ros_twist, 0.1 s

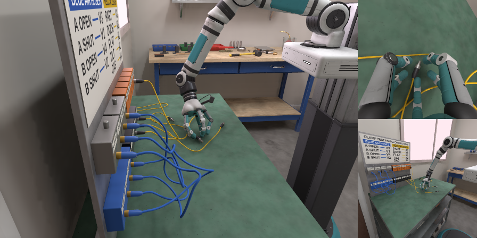R 554 153 30, -25 62 -74, 97 14 -21, 47, tips 0 -31 146, 31 -10 146, 19 26 147, -18 25 147, -30 -10 147. Base. Camera 638 1001 520, 1 -90 -45, -100 -1 1

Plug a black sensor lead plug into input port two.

twist: {linear: {x: 0.003, y: 0.004, z: -0.020}, angular: {x: 0.00, y: 0.00, z: 0.00}}
gripper: {position: 0.029}
thumb: {thumb_x: 0.000, thumb_y: 0.032, thumb_z: 0.000}
index: {index_x: -0.028, index_y: 0.006, index_z: 0.000}
middle: {middle_x: -0.027, middle_y: -0.028, middle_z: 0.000}
ring: {ring_x: 0.020, ring_y: -0.026, ring_z: 0.000}
little: {little_x: 0.036, little_y: 0.004, little_z: -0.001}
cmd_vel: {linear: {x: 0.000, y: 0.000}, angular: {z: 0.00}}
